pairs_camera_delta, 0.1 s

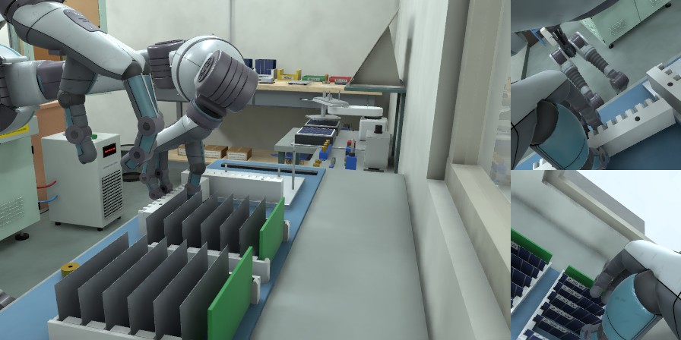R -171 -24 548, -2 96 27, 97 8 -24, 43, tips 21 26 153, 30 89 155, 6 90 155. L -152 47 895, -1 96 28, 95 10 -31, 22, tips 21 -35 153, 31 -77 155, 6 -78 154. Base. Camera 351, 2 -96 -27

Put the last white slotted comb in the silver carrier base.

R: position x=-1 y=-1 z=+0 grip=+1 index index_x=+0 index_y=+1 index_z=+0 middle middle_x=+0 middle_y=+0 middle_z=+0 | L: position x=+1 y=-42 z=-11 rotation rx=+0.0 ry=+0.1 rz=+0.0 grip=-15 thumb thumb_x=+2 thumb_y=-26 thumb_z=-8 index index_x=-1 index_y=+17 index_z=-6 middle middle_x=+0 middle_y=+9 middle_z=-3 | base forward=+0 left=+0 turn_left=+0.0
